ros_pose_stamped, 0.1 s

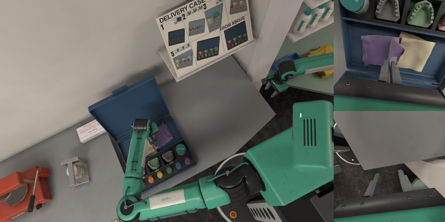R 417 -240 106, 0 14 -99, 100 0 0, 45. L 500 457 103, 4 -5 -100, 0 100 -5, 6. Base. Camera 56 383 1365, 39 -5 -92, -43 -89 -14
right_pose: {position: {x: 0.4168, y: -0.2395, z: 0.1057}, orientation: {x: -0.706, y: -0.705, z: -0.050, w: 0.050}}
right_gripper: {position: 0.0452}
left_pose: {position: {x: 0.4999, y: 0.4571, z: 0.1030}, orientation: {x: 0.001, y: 1.000, z: -0.023, w: 0.020}}
left_gripper: {position: 0.0060}
base: {forward: 0.0000, left: 0.0000, turn_left: 0.000}

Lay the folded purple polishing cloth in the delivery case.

right_pose: {position: {x: 0.4166, y: -0.2394, z: 0.1058}, orientation: {x: -0.706, y: -0.705, z: -0.050, w: 0.050}}
left_pose: {position: {x: 0.5000, y: 0.4416, z: 0.0979}, orientation: {x: 0.002, y: 0.999, z: 0.023, w: 0.023}}
left_gripper: {position: 0.0000}
base: {forward: 0.0000, left: -0.0002, turn_left: 0.000}
